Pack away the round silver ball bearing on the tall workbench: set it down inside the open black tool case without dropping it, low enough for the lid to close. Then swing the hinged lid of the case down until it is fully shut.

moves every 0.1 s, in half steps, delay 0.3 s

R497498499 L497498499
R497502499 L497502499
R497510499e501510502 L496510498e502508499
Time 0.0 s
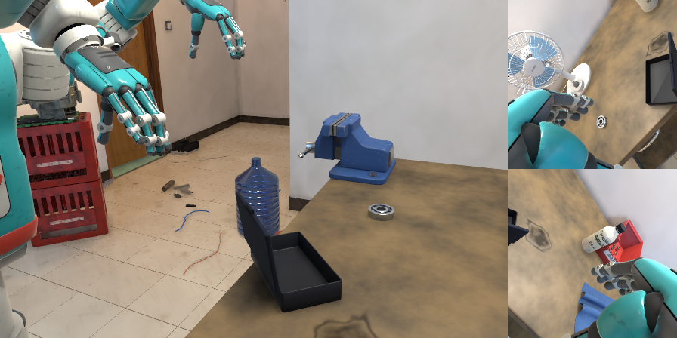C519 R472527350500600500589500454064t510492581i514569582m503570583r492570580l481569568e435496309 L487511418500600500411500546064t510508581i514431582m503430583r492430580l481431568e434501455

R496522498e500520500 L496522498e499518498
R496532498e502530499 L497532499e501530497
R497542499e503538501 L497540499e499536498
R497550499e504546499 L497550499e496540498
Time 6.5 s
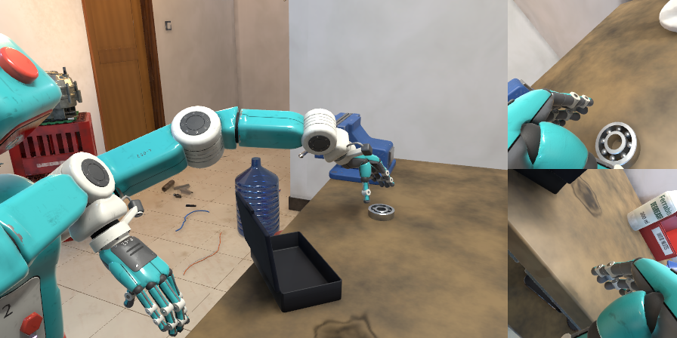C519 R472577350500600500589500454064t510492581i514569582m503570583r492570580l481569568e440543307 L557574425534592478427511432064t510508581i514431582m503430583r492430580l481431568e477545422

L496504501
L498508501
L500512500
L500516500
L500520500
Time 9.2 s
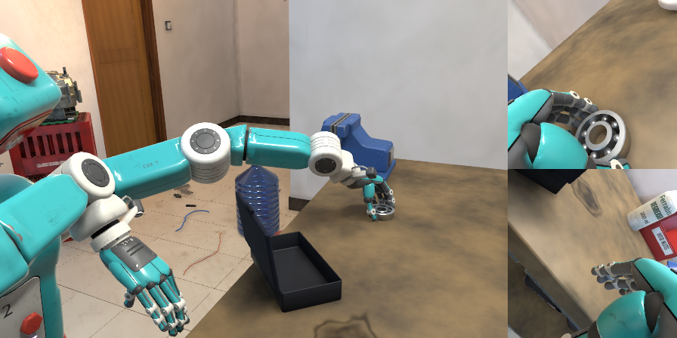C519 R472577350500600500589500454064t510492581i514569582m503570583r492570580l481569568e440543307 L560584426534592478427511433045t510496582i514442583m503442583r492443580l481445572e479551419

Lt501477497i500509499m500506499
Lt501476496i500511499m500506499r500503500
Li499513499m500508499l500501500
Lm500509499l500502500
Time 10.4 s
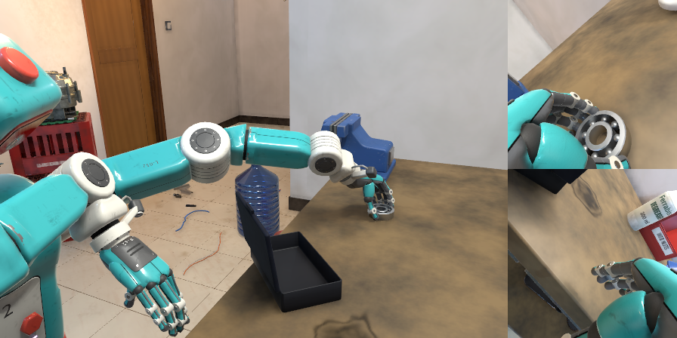C519 R472577350500600500589500454064t510492581i514569582m503570583r492570580l481569568e440543307 L559584426534592478427510433041t511494582i513444583m502443583r492447580l482448572e479551420

L481478496
L482484498
L486490497
hold
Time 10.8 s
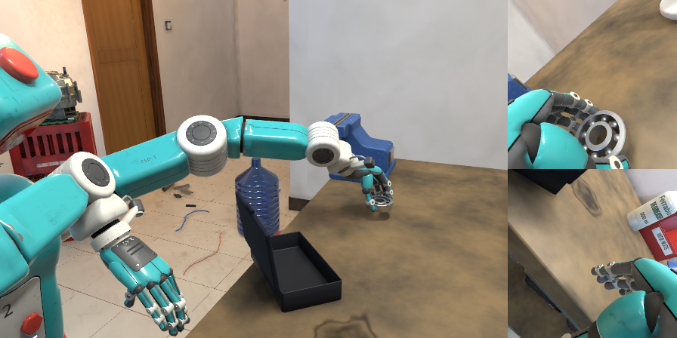C519 R472576350500600500589500454064t510492581i514569582m503570583r492570580l481569568e440543307 L558579426534592478427511433041t511494582i513444583m502443583r491447580l482448572e478548421

hold
Lt499477496
hold
hold
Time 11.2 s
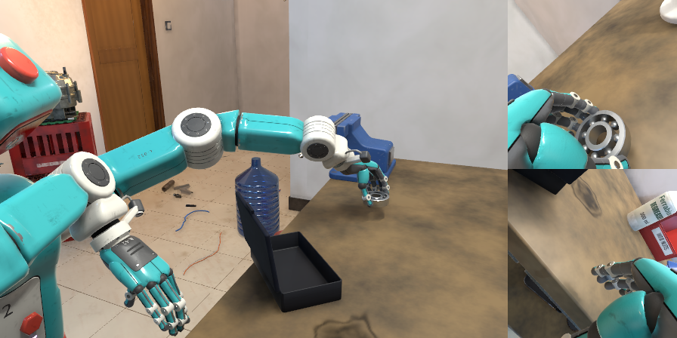C519 R472576350500600500589500454064t510492581i514569582m503570583r492570580l481569568e440543307 L557577426534592478427511432041t511494582i513444583m503443583r491447580l482448572e476546423

L490494495500506500500
L486492493500512500500
L483492492500514500500
L483492489500514500500
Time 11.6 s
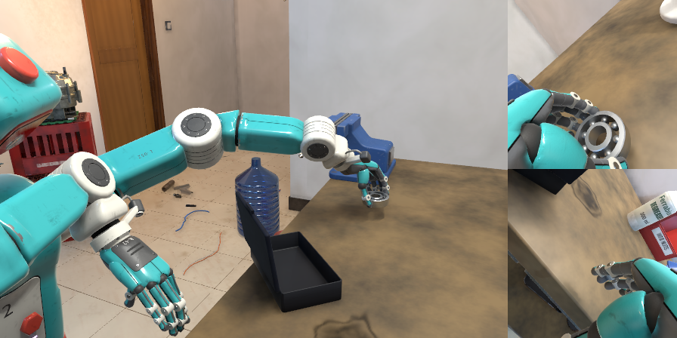C519 R472576350500600500589500454064t510492581i514569582m503570583r492570580l481569568e440543307 L557577426533592478427510433041t509495582i513444583m503443583r491447580l482448572e476546423

L483492489500514500500
L483492489500514500500
L482490490500516500500
L481490489500516500500
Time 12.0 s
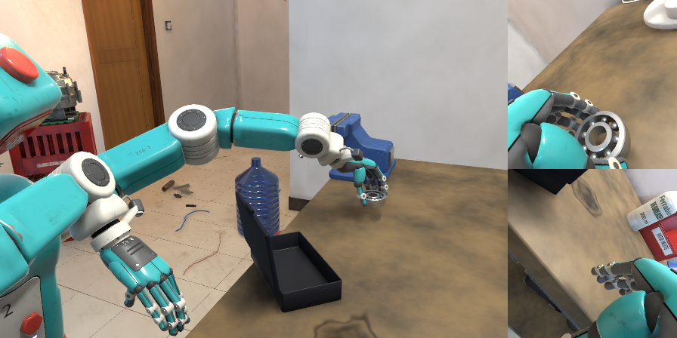C519 R472576350500600500589500454064t510492581i514569582m503570583r492570580l481569568e440543307 L554576424531592474420510441041t509495582i513444583m503443583r491447580l482448572e474545426

L482490488500518500500
L482490488500520500500
L480488487499522498500t502476495i500511498
L479488485499522498500
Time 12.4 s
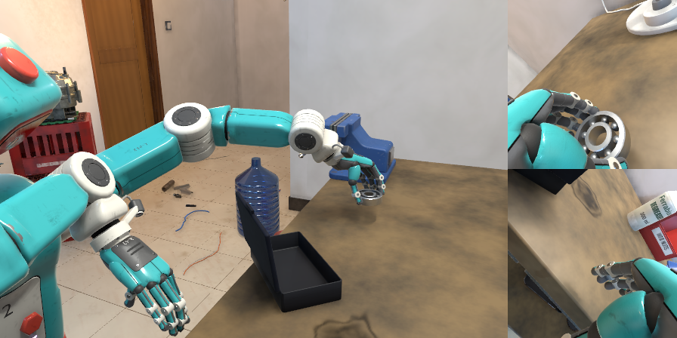C519 R472576350500600500589500454064t510492581i514569582m503570583r492570580l481569568e440543307 L552574422527592471414510451041t509495582i513444583m503443583r491447580l482448572e472544429

L477488484500524500500
L477488484500526500500
L476488482500528500500
L475490480500530500500
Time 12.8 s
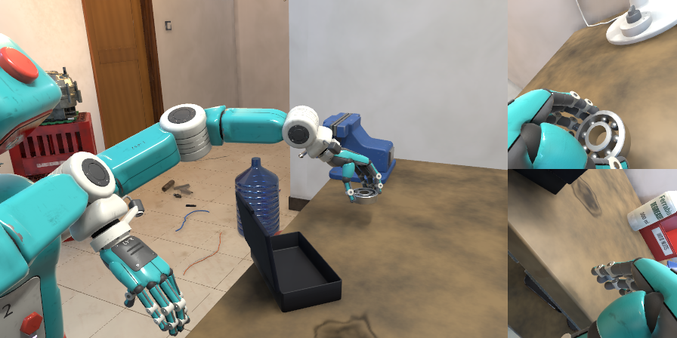C519 R472576350500600500589500454064t510492581i514569582m503570583r492570580l481569568e440543307 L549572419523591466407511465041t510494582i514444582m503443583r491447580l482448572e470545432

L474490479502530499500
L474492479500532500500
L474492479500534500500
L473492477500534500500
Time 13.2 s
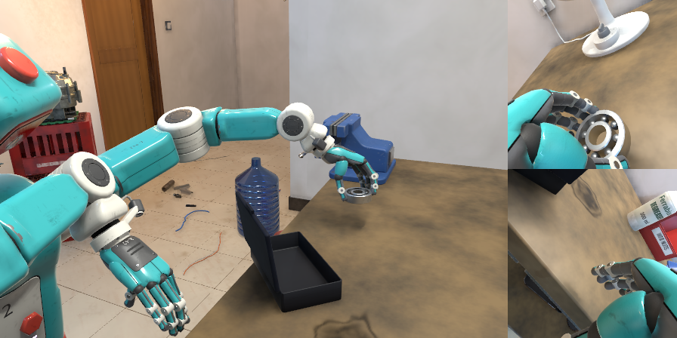C519 R472576350500600500589500454064t510492581i514569582m503570583r492570580l481569568e440543307 L545571415515592463402511486041t510494582i514444582m503443583r491447580l482448572e468547435

L473494477500534500500
L475494476500536500500
L474494474500536500500
L474494474500536500500
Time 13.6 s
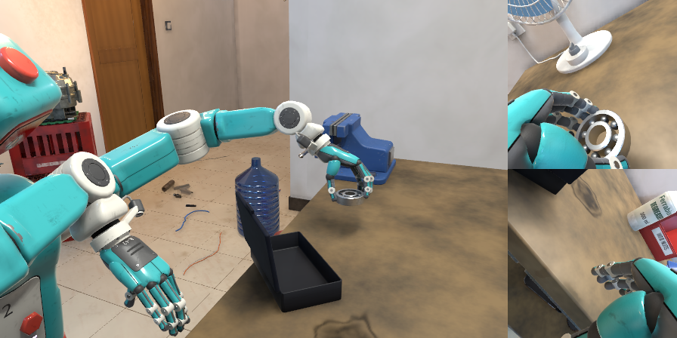C519 R472576350500600500589500454064t510492581i514569582m503570583r492570580l481569568e440543307 L540569411506592460401511511041t510494582i514444582m503443583r491447580l482448572e468548436

L474494474500538500500
L474494474500538500500
L473496473500536500500
L475498473500536500500
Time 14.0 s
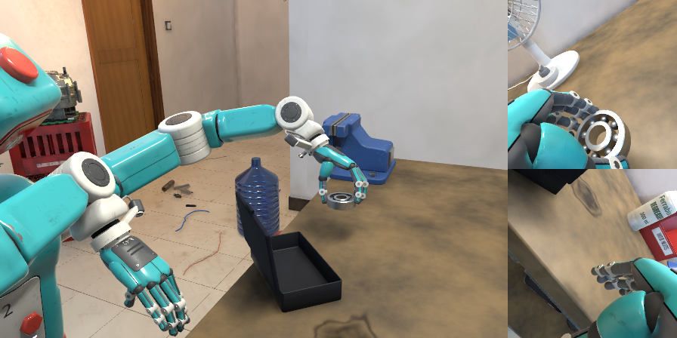C519 R472576350500600500589500454064t510492581i514569582m503570583r492570580l481569568e440543307 L535569405495592460408511537041t510494582i514444582m503443583r491447580l482448572e469549436

L475498473500536500500
L474496474500534500500
L475496476500532500500
L475498476500532500500
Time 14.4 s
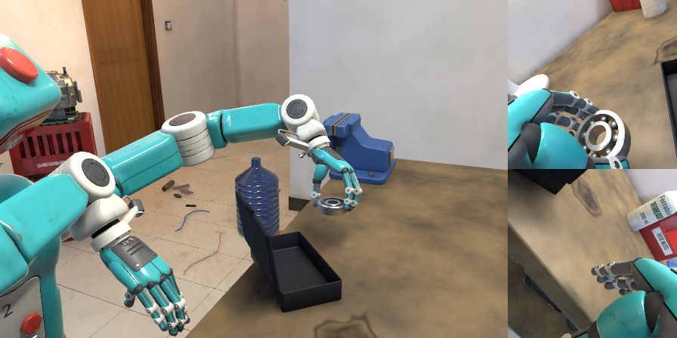C519 R472576350500600500589500454064t510492581i514569582m503570583r492570580l481569568e440543307 L531568400484592463421511561041t510494582i514444582m503443583r491447580l482448572e471548433

L475500476500532500500
L475498476500530500500
L474498479500528500500
L473500477500526500500t500477495m500508499r502504499
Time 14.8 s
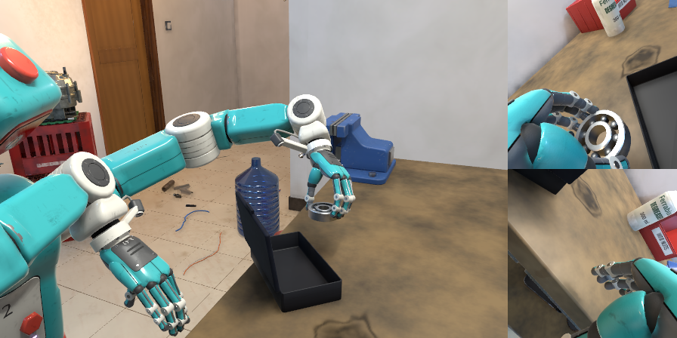C519 R472576350500600500589500454064t510492581i514569582m503570583r492570580l481569568e440543307 L526568395475592468439511578041t510494582i514444582m503443583r491447580l482448572e473548430

L476502478500526500500
L478504481500524500500
L478504481500522500500
L477504484500520500500
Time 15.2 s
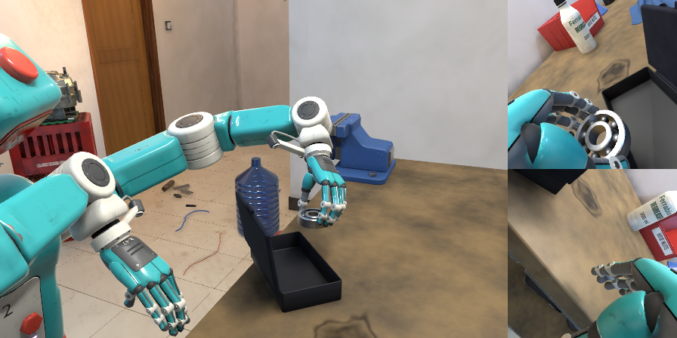C519 R472576350500600500589500454064t510492581i514569582m503570583r492570580l481569568e440543307 L521568390469592474456511589041t510494582i514444582m503443583r492447580l482448572e475548427

L476506485500518500500
L476506485500518500500
L479506485500516500500
L480506487500514500500
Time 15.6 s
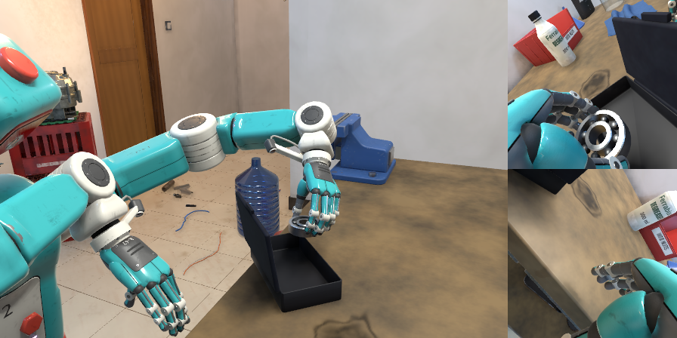C519 R472576350500600500589500454064t510492581i514569582m503570583r492570580l481569568e440543307 L518570387465592479471511595041t510494582i514444582m502443583r492447580l482448572e476548425

L480508487500514500500
L481508486500514500500
L482506488500512500500
L483504489500512500500
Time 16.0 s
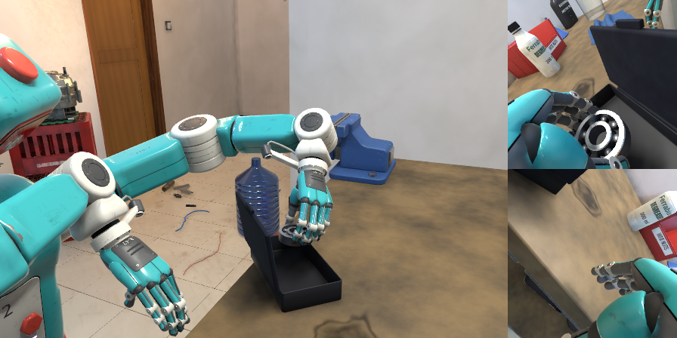C519 R472576350500600500589500454064t510492581i514569582m503570583r492570580l481569568e440543307 L514572384463591483483511598041t510494582i514444582m502443583r492447580l482448572e476548425

L487502494
hold
hold
Li499512499r500503500
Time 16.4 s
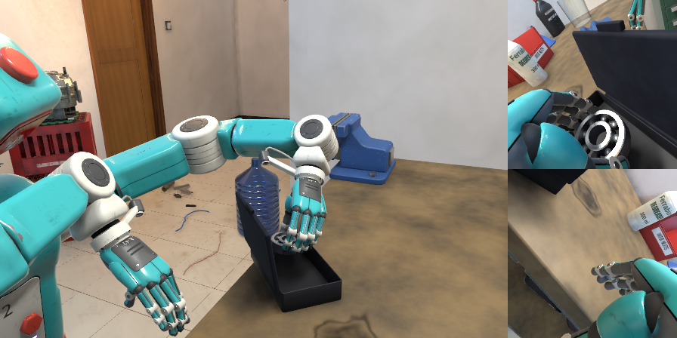C519 R472576350500600500589500454064t510492581i514569582m503570583r492570580l481569568e440543307 L511573382462591487492511599041t510494582i514444582m502443583r492447580l482448572e477549424

hold
hold
L493496497
L492496498
hold
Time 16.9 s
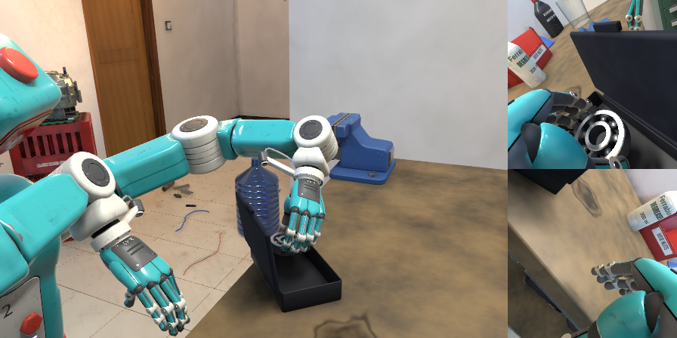C519 R472576350500600500589500454064t510492581i514569582m503570583r492570580l481569568e440543307 L511573382461591487492511599041t510494582i514444582m502443583r492446580l482448572e477549424

L494498499
hold
hold
L494502499
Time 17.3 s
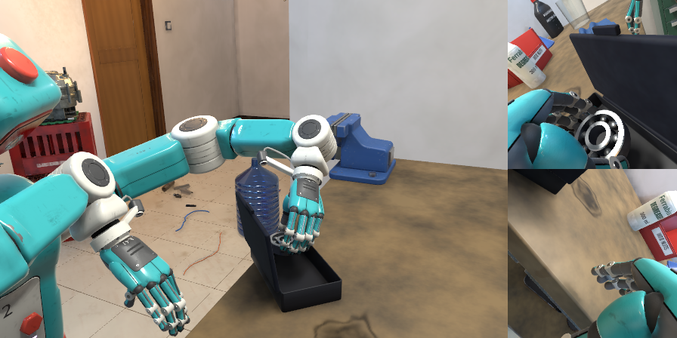C519 R472576350500600500589500454064t510492581i514569582m503570583r492570580l481569568e440543307 L510573382461591487492511599041t510494582i513444583m502443583r492446580l482448572e476549425

L496506501
L496512501
L496516501
L497518499
L497518499
